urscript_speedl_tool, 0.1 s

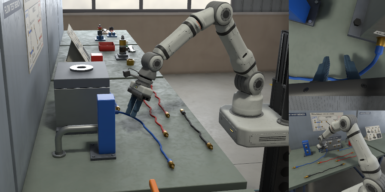R -46 543 1436, -37 91 -21, -50 0 87, 30. Camera 630, 0 31 95, 100 -1 0

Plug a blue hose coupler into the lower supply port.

speedl(in_tool([0.020, -0.174, 0.013, 0.32, 0.03, -0.64]), a=5)
rq_move(184)
